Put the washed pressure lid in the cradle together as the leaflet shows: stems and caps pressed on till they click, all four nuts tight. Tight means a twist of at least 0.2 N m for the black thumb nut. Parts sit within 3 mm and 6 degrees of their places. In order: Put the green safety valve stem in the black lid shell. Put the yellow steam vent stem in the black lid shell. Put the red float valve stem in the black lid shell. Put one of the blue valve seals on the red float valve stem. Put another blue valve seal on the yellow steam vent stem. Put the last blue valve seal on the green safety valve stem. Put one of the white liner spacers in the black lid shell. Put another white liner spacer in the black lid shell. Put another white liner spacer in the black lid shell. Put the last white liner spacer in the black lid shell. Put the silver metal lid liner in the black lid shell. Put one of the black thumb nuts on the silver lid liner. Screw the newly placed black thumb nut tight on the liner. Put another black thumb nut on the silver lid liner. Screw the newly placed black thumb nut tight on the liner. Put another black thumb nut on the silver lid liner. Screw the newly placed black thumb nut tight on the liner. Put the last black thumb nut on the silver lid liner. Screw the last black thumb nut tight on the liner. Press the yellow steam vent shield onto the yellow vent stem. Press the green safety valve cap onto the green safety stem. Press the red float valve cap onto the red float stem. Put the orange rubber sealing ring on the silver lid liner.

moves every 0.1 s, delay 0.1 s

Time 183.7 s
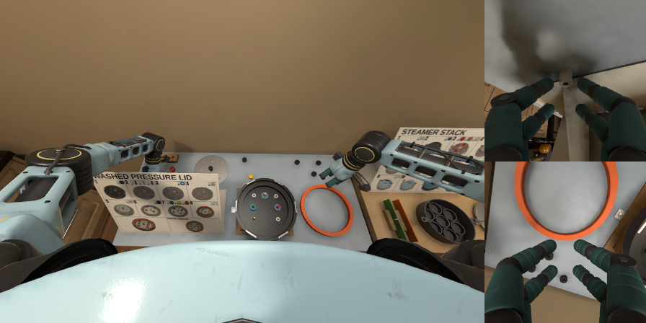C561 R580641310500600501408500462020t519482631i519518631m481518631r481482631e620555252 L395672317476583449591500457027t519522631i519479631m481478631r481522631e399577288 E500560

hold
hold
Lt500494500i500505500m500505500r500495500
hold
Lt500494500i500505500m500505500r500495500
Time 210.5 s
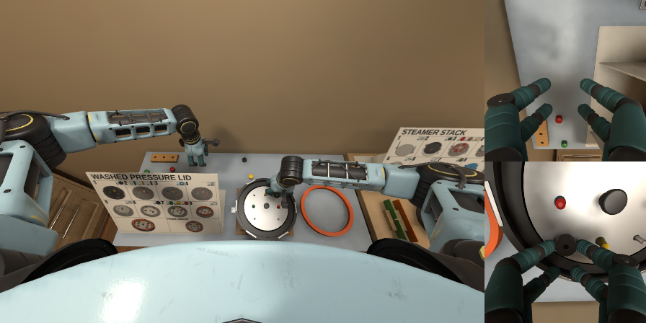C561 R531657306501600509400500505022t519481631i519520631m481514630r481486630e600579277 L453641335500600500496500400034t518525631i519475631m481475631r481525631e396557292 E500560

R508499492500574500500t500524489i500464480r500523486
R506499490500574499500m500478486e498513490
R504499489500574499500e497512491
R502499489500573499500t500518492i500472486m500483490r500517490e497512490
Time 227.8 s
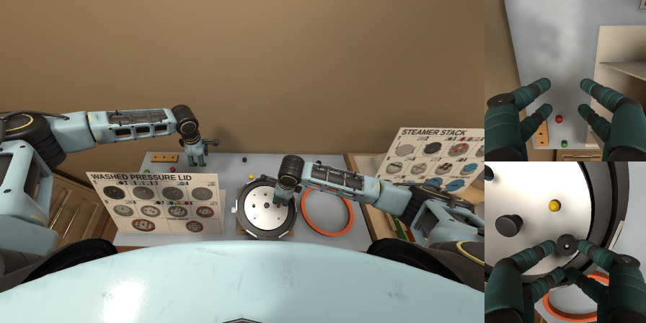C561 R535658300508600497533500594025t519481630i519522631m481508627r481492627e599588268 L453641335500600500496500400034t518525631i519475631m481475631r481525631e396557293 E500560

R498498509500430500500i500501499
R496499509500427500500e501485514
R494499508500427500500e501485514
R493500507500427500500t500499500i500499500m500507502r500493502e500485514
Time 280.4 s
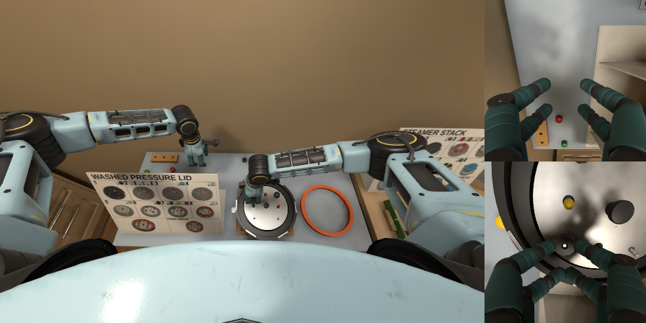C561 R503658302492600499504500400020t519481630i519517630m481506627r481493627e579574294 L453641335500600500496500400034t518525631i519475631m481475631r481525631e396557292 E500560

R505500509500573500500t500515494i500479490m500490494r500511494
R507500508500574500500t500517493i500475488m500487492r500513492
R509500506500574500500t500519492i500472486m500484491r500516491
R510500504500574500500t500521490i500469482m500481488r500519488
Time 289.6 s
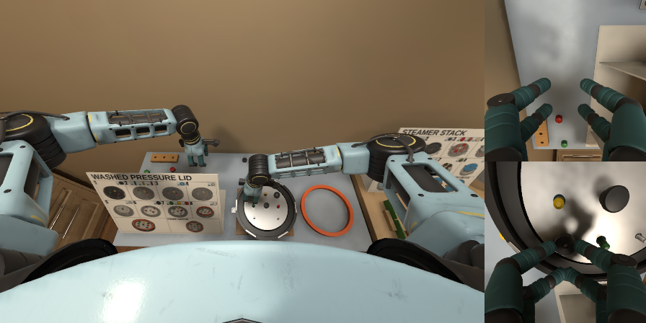C561 R503658303491600500493499400018t518483630i519517630m481505626r481495626e579575294 L453641335500600500496500400034t518525631i519475631m481475631r481525631e396557292 E500560

hold
Rt500514495i500479491m500488493r500512493
R501498498t500501500i500498500m500499500r500501500
Rt500498500i500502500m500502500r500498500
Rt500497500i500504500m500504500r500496500
Rt500495499i500506499m500510501r500490501
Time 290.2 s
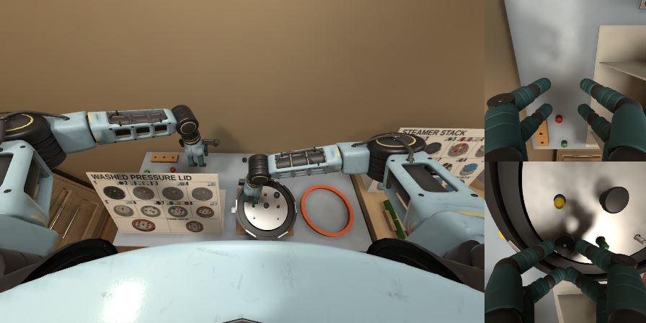C561 R503658303491600500493499400022t518480631i519519631m481507627r481493627e579575294 L453641335500600500496500400034t518525631i519475631m481475631r481525631e396557292 E500560

Rt500494500i500505500m500513503r500487503
Rm500513503r500488503
Rt500499501m500509503r500491503
Rm500506502r500494502
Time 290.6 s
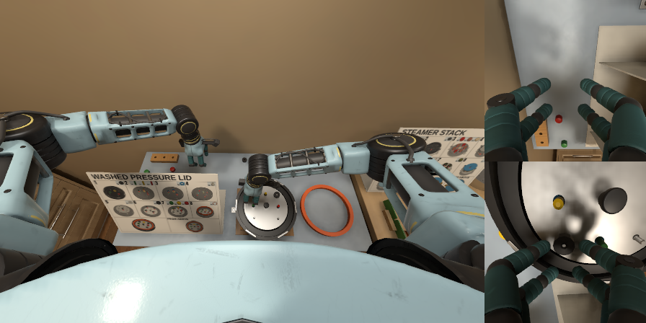C561 R503658303491600500493499400034t518474630i519524631m481519629r481482629e579575294 L453641335500600500496500400034t518525631i519475631m481475631r481525631e396557293 E500560

hold
hold
R500500499
Rm500501500r500499500
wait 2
R501500501501514500500
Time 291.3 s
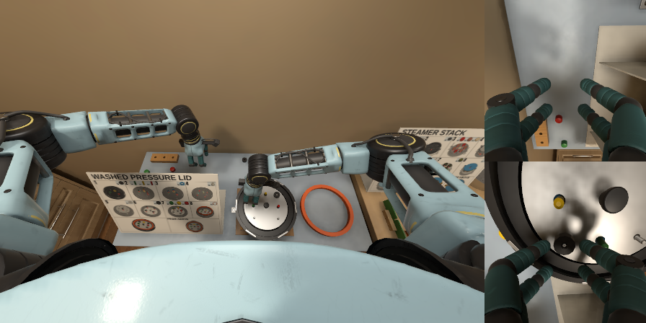C561 R503658303491600500493499400033t518475631i519524631m481525631r481476631e578575294 L453641335500600500496500400034t518525631i519475631m481475631r481525631e396557293 E500560

R502501503501528500500t500506500i500495500m500494500r500505500
R502501504501532500500t500512500i500489500m500488500r500511500
R502501503501526500500t500506500i500494500m500494500r500506500
R502500501500516500500t500506497i500490497m500490496r500510497
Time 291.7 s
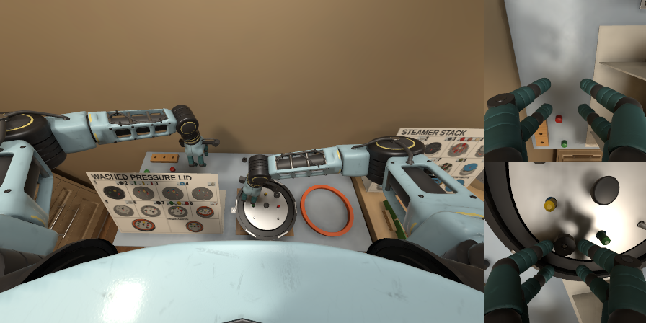C561 R504658304492600503469500405024t518480631i519520631m481520631r481480631e579577293 L453641335500600500496500400034t518525631i519475631m481475631r481525631e396557292 E500560

R501500500500510500500t500516492i500473487m500477488r500523489
R501500500500510500500t500526485i500461475m500465476r500535477
R502500501500514500500t501527486i500460474m500471480
R503499501500518500500t501528485i500459473m500474482r500526481
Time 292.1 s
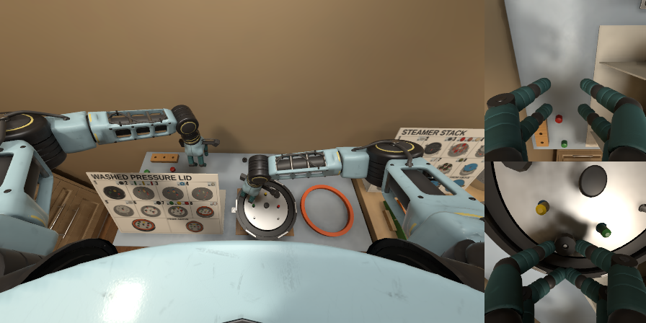C561 R504658305493600504455500411021t518482630i519518630m481505626r481494626e579578292 L453641335500600500496500400034t518525631i519475631m481475631r481525631e396557292 E500560

R504499501500521500500t501527486r500526482
R505499500500522500500
R505499500501522500500
R505499500501517500500
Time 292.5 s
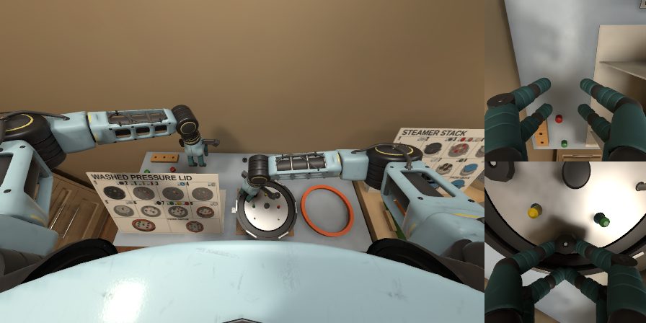C561 R504659306493600505437500422018t518483629i519517630m481504625r481495626e580580291 L453641335500600500496500400034t518525631i519475631m481475631r481525631e397557292 E500560

R503499500500513499500
R503500500500509499500
R502500500500508500500
R502500500500508500500
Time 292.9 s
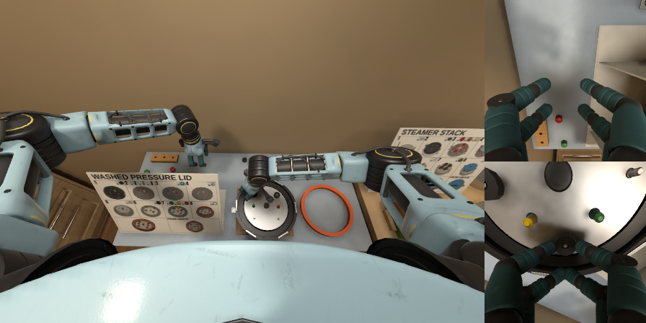C561 R505659306495600507423500436018t518483629i519518630m481504626r481495626e580581290 L453641335500600500496500400034t518525631i519475631m481475631r481525631e396557293 E500560

R502500500500508500500
R502500500500508500500
R502499500501508500500
R502499500501508500500
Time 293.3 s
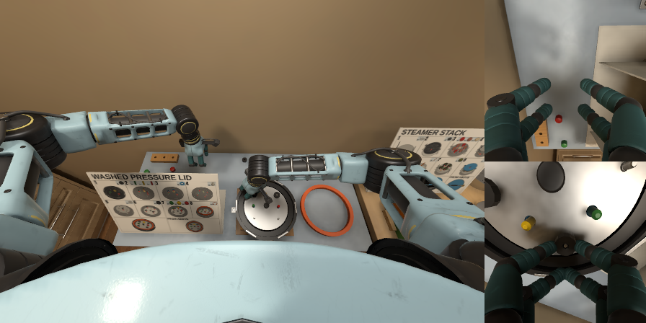C561 R505659307495600507417500444018t518483629i519518630m481504626r481495626e580582290 L453641335500600500496500400034t518525631i519475631m481475631r481525631e396557293 E500560

R502499500500508500500
R502499500500508500500e499499501
R502499500500508500500
R502499499500508500500
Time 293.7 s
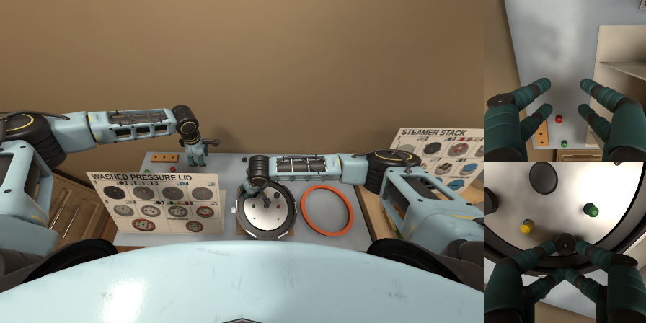C561 R506659307496600507412500452018t518483629i519518630m481504626r481495626e580582289 L453641335500600500496500400034t518525631i519475631m481475631r481525631e396557293 E500560

R502499499500508500500
R502499499500508500500
R502499499500508500500
R502499499500508500500
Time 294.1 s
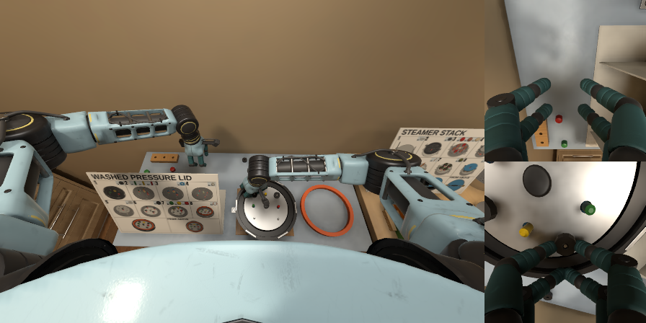C561 R506659307497600508409500459018t518483629i519518630m481504626r481495626e580583289 L453641335500600500496500400034t518525631i519475631m481475631r481525631e396557292 E500560

R502499499500508500500t501526487i499459472
R502499499500508500500
R502499499500508500500
R502499499500508500500
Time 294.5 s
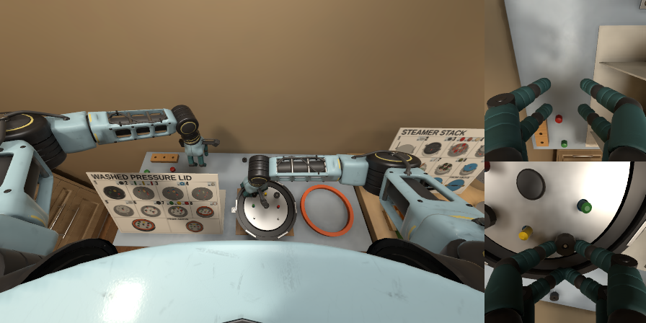C561 R507659307497600508405500468018t518483629i519517630m481504626r481495626e581583288 L453641335500600500496500400034t518525631i519475631m481475631r481525631e396557292 E500560

R502499499501508500500
R502499499501508500500
R502499499500508500500
R502499499500506500500
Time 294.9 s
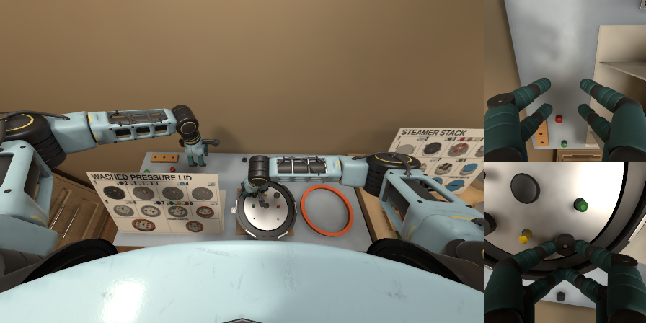C561 R507659307498600509403500476018t518483629i519517630m481504626r481495626e581584288 L453641335500600500496500400034t518525631i519475631m481475631r481525631e396557292 E500560

R501499499
R500499499500498500500
R500500499500498500500
hold
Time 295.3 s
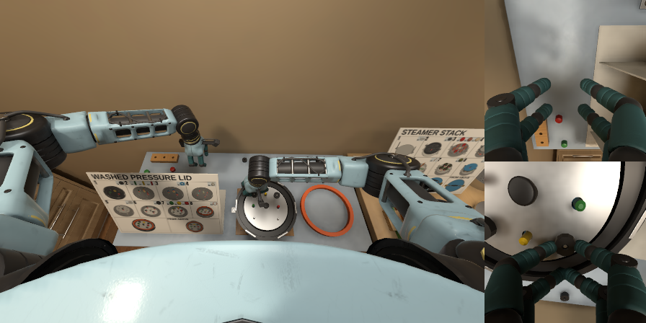C561 R507659307498600509402500481018t518483629i519517630m481504626r481495626e581584288 L453641335500600500496500400034t518525631i519475631m481475631r481525631e396557292 E500560

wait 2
R501499499t500514495i499477489m500486492r500514492
R501497498t500501500i500501500m500501500r500501500
R501495499t500498500i500502500m500502500r500498500
R500492499t500496500i500503500m500504500r500496500
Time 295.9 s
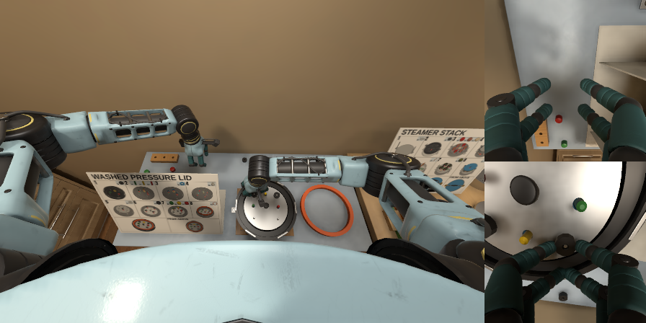C561 R507658307498600508402500478021t518482630i519520630m481506626r481494627e581584288 L453641335500600500496500400034t518525631i519475631m481475631r481525631e396557292 E500560

R500486499t500494500i500504500m500510502r500490502
R502482500t501494501i500505500m500513503r500487503
R509480504t501497501i500503501m500513504r500488504
R520482510t501497501i500503501m500511503r500489503
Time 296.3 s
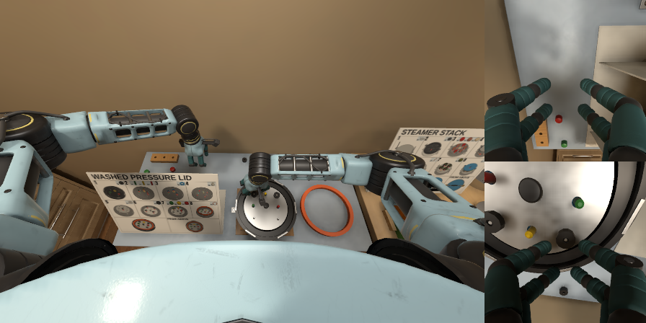C561 R507654307498600509402500479031t518476630i519523631m481514628r481485628e581583288 L453641335500600500496500400034t518525631i519475631m481475631r481525631e396557293 E500560

R534488518m500508502r500492502
R547495524t500498500i500502500
R554500528500501500500r500497500
R557504529m500502500
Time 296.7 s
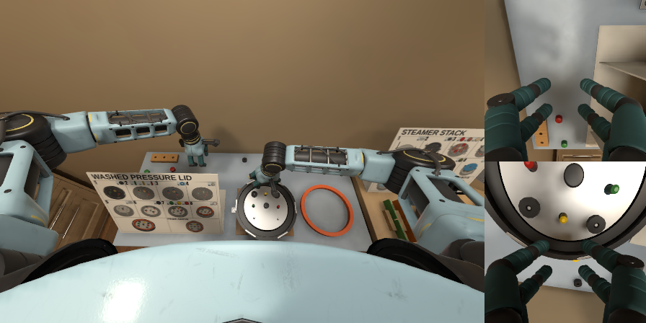C561 R519650314498600508402500479037t519473631i519526631m481525631r481474631e590578286 L453641335500600500496500400034t518525631i519475631m481475631r481525631e396557292 E500560

R557506529500502499500
R558507530
R557507530500502499500
R557507529500502500500e516488489
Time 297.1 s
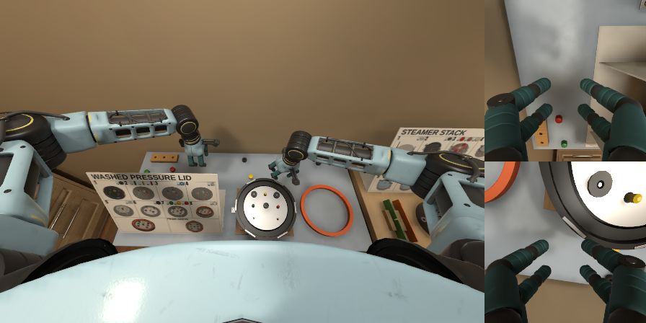C561 R537652323498600508402500481038t519473631i519527631m481527631r481473631e600573280 L453641335500600500496500400034t518525631i519475631m481475631r481525631e396557293 E500560

R557507529e512490492
R557507530501502500500e509492494
R556507530
R556505529501502499500
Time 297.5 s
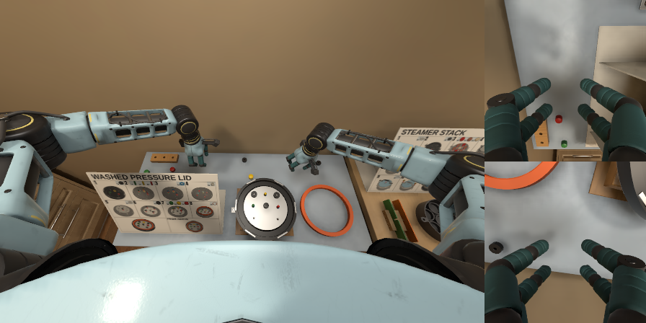C561 R559655335498600508401500483038t519473631i519527631m481527631r481473631e605570277 L453641335500600500496500400034t518525631i519475631m481475631r481525631e396557293 E500560

R556505528
R555507528
R552510526501501499500
R546512523
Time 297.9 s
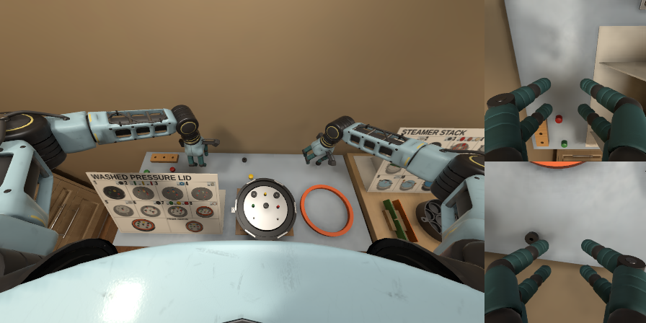C561 R579657346499600508401500484038t519473631i519527631m481527631r481473631e605569276 L453641335500600500496500400034t518525631i519475631m481475631r481525631e396557292 E500560

R535514516
R523514510500501499500
R511510504
hold
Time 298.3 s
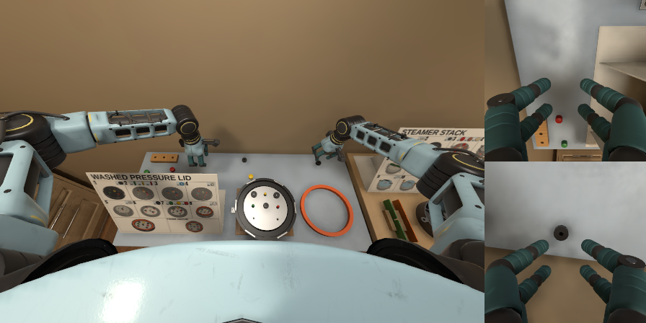C561 R591662351499600508401500485038t519473631i519527631m481527631r481473631e602572279 L453641335500600500496500400034t518525631i519475631m481475631r481525631e396557292 E500560

hold
R499500498
hold
hold
hold
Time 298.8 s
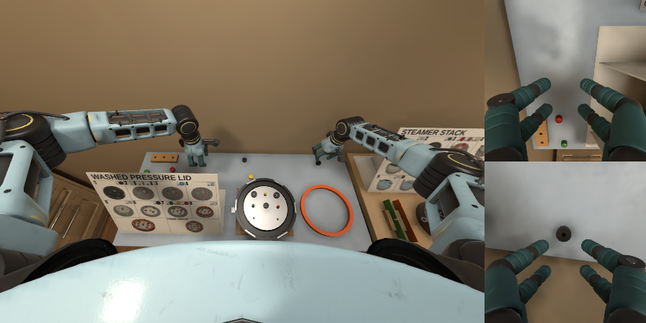C561 R592663351499600508401501485038t519473631i519527631m481527631r481473631e601573279 L453641335500600500496500400034t518525631i519475631m481475631r481525631e396557292 E500560

R498499499
hold
hold
hold
R500507501501497501500
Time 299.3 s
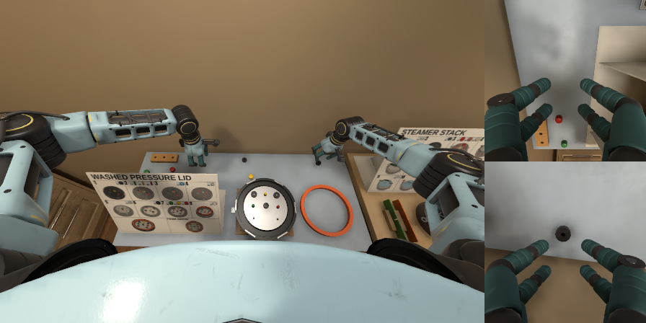C561 R591663351500600508401501485038t519473631i519527631m481527631r481473631e601573279 L453641335500600500496500400034t518525631i519475631m481475631r481525631e396557292 E500560

R500516503501494501500
R501524504500493501500
R501526504500494500500
R500523502
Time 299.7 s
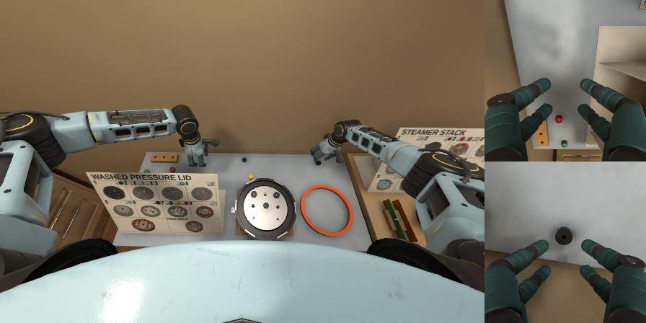C561 R591669353497600508402499479038t519473631i519527631m481527631r481473631e597576281 L453641335500600500496500400034t518525631i519475631m481475631r481525631e396557292 E500560

R500517499t500505500i500494500m500495500r500506500
R500509498501501499500t500511500i500488500m500488500r500512500
R500504498t500511500i500488500r500512500
R500501499501502500500t500501500i500497500m500498500r500502500
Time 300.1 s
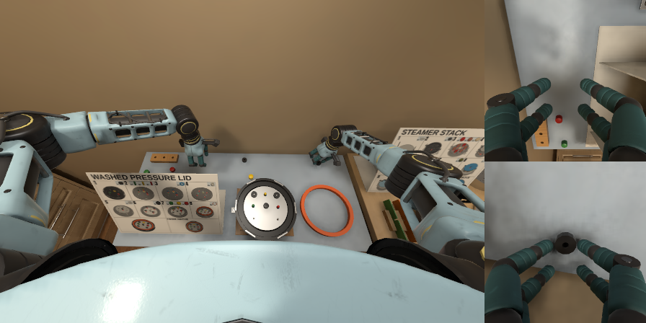C561 R592675353498600508402500478024t519480631i519520631m481520631r481480631e592580283 L453641335500600500496500400034t518525631i519475631m481475631r481525631e396557292 E500560

Rt500502498i500494497m500497498r500504498
Rt500506497i500489495m500493496r500507496
R499499499t500508497i500488495m500490496r500510496
R499497498t500508498i500488496m500492497r500508497
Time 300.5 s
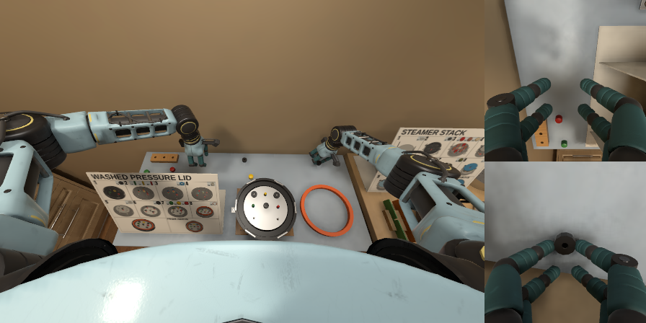C561 R592675353498600509402500479022t519480630i519519631m481516629r481486630e591580283 L453641335500600500496500400034t518525631i519475631m481475631r481525631e396557292 E500560

R499495498t500508498m500495499
R499492498m500498500
R499489498i500488496
R500485499
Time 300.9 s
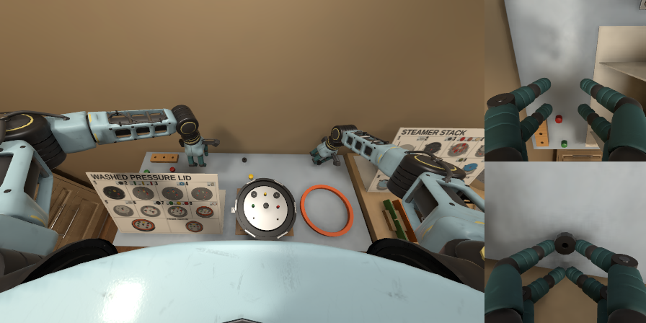C561 R592674353498600509402500479021t519481630i519518631m481508627r481493627e593579283 L453641335500600500496500400034t518525631i519475631m481475631r481525631e396557292 E500560

R500480499e510487500
R500472499
R499464497500501500500
R493457490499507500500
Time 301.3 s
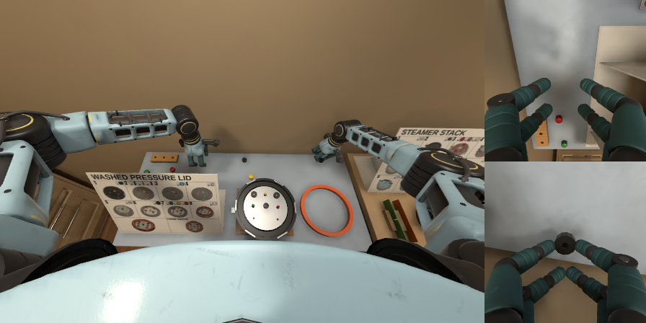C561 R592667353498600509402500479021t519481630i519518631m481508627r481493627e597575281 L453641335500600500496500400034t518525631i519475631m481475631r481525631e396557292 E500560

R484455480499514500500
R473462467500521500500
R465473456500526500500
R460485448499530501500
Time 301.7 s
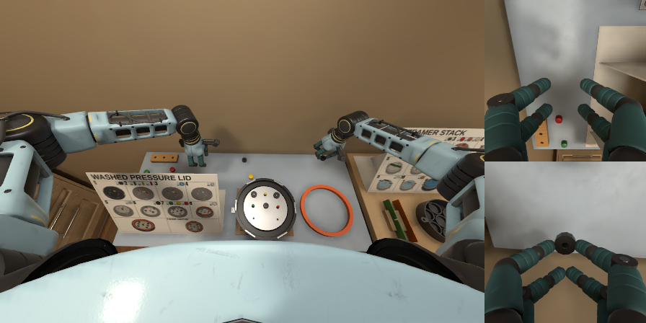C561 R586653346500600510400501497021t519481630i519518631m481508627r481493627e606567275 L453641335500600500496500400034t518525631i519475631m481475631r481525631e396557292 E500560

R457493445499532501500
R458497444499534501500
R458499443499535501500
R459500442499535501500
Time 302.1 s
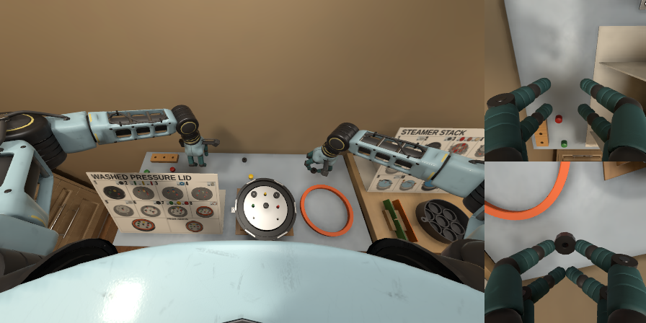C561 R572650328504600509406500535021t519481630i519518631m481508627r481493627e612565267 L453641335500600500496500400034t518525631i519475631m481475631r481525631e396557293 E500560

R457502441499535501500e501506495
R456501441499534501500
R454500441500533500500
R454499442500531500500
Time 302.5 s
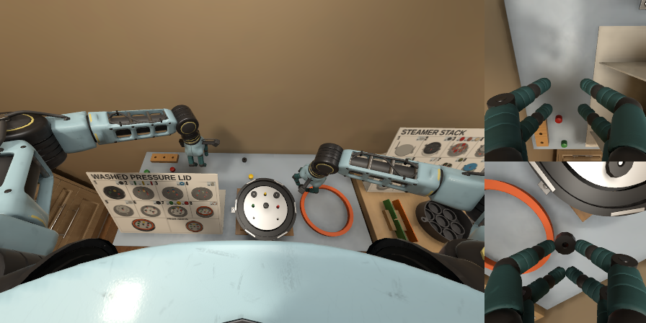C561 R559650311506600507425500566021t519481630i519518631m481508627r481493627e613567265 L453641335500600500496500400034t518525631i519475631m481475631r481525631e396557293 E500560

R454499443500528500500
R457501447499523501500
R462503452499517501500
R471507464500510501500
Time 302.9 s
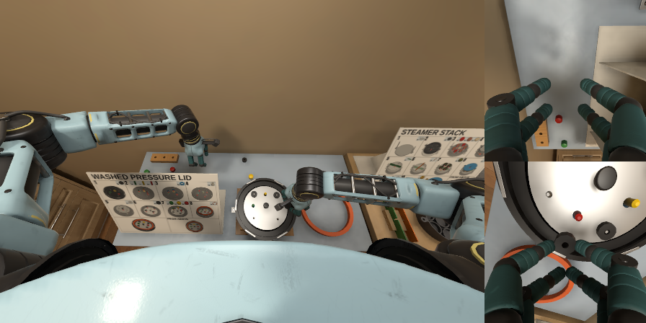C561 R541651289508600504454500589021t519481630i519518631m481508627r481493627e609575267 L453641335500600500496500400034t518525631i519475631m481475631r481525631e396557293 E500560

R481509475
R490507486
R496504493
R499501498499500500500
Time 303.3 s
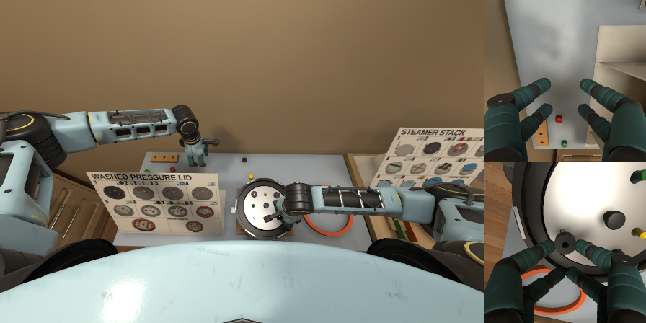C561 R535653281508600504459499591021t519481630i519518631m481508627r481493627e604582267 L453641335500600500496500400034t518525631i519475631m481475631r481525631e396557293 E500560

hold
hold
hold
hold
hold
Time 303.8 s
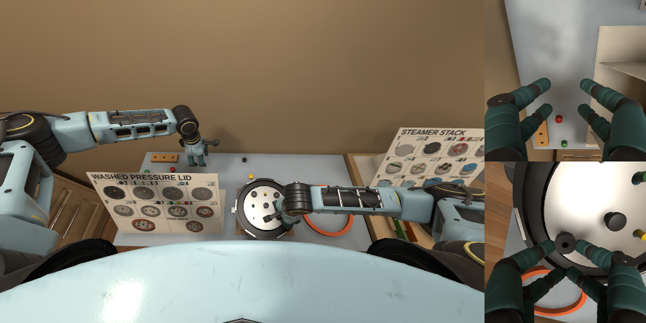C561 R535653281508600503459500591021t519481630i519518631m481508627r481493627e604582268 L453641335500600500496500400034t518525631i519475631m481475631r481525631e396557293 E500560

hold
R501500499
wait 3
R500502498
R501503497
R501505497e500499502
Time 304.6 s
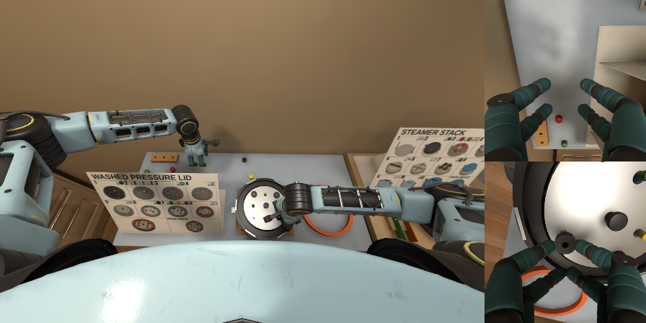C561 R535654281508600503459500591021t519481630i519518631m481508627r481493627e604582267 L453641335500600500496500400034t518525631i519475631m481475631r481525631e396557293 E500560

R501506498
R500507499
R499507499
R500506499
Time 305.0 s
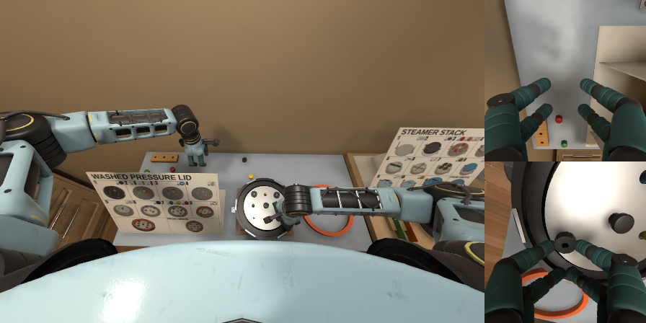C561 R535656281508600503459500591021t519481630i519518631m481508627r481493627e604582268 L453641335500600500496500400034t518525631i519475631m481475631r481525631e396557293 E500560

R500505498
Rt500505499i500492498m500503501r500496502
R500502498t500502500i500496499m500505502r500495502
Rt500503500i500494499m500503502r500497502
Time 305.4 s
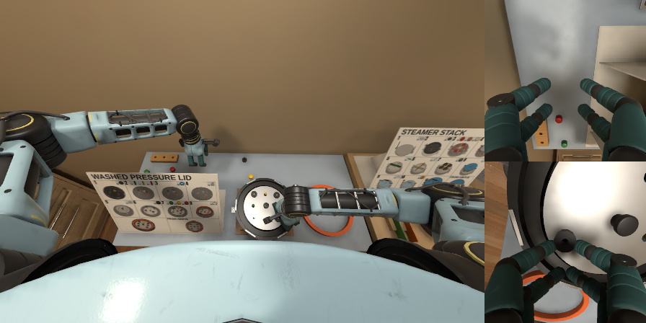C561 R535657281508600503459500591019t519483630i519517630m481509628r481491628e604583267 L453641335500600500496500400034t518525631i519475631m481475631r481525631e396557293 E500560

Rt500505499i500492498m500500501r500500501
Ri500490497m500498499r500502499
R499500498500502500500t500508497i500485495m500493497r500507497
R499500496500511500500t500515493i500475488m500483491r500517491
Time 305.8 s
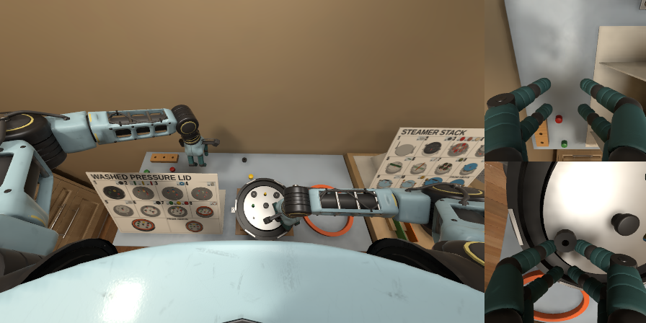C561 R535658281508600503460500591019t519483630i519518631m481511629r481490629e604583267 L453641335500600500496500400034t518525631i519475631m481475631r481525631e396557293 E500560

R500500493500524500500t500522488i500465479m500475484r500525484
R499500490500541500500t500522489i500465480m500478486r500522486
R497500488500555500500t500522490i500464479m500478486r500522486
R494499488500563500500e497512488
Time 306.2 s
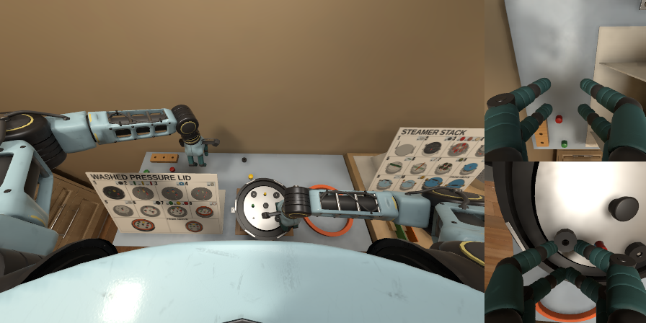C561 R536658279509600501491500600015t518485629i519516630m481506626r481495626e603584265 L453641335500600500496500400034t518525631i519475631m481475631r481525631e395557293 E500560

R492499489500566500500e496512488
R490500490500567500500e496512488
R489500492501566500500t501517493i500473486m500483490r500517490e496512486
R489500494501557500500t500506498i500490496m500494497r500506497e496511488
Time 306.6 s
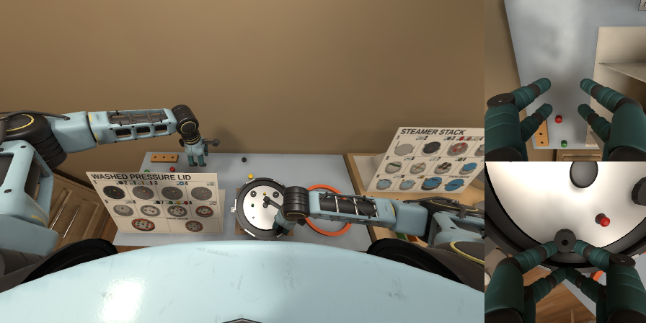C561 R534658275507600494564500577015t518485629i519516630m481506626r481496626e602588261 L453641335500600500496500400034t518525631i519475631m481475631r481525631e395557293 E500560

R491500497500541500500t500499500i500501500m500501500r500499500
R496498502500507500500t500497500i500503500m500503500r500497500
R501497507500473500500t500495500i500504500m500504500r500495500
R505497509500447500500t501493500i500504500m500510502r500489502
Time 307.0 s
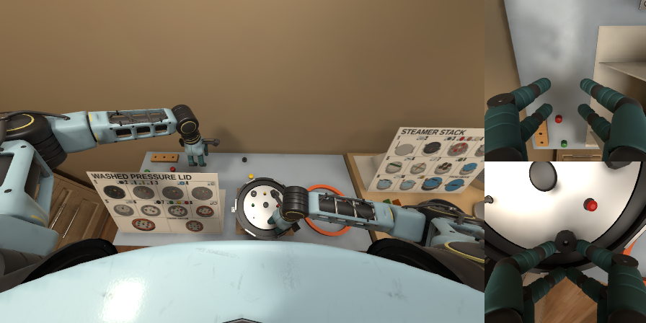C561 R532657274504600492587500549022t518482630i519520631m481508627r481493627e602591258 L453641335500600500496500400034t518525631i519475631m481475631r481525631e396557293 E500560

R506497509500434500500t501493501i500504500m500512503r500487503
R505498508500428500500t501497501i500502500m500511503r500489503e501486518
R503499508500427500500t500503501i500496500m500502502r500498502e501485519
R501500509500431500500r500501502e500486518
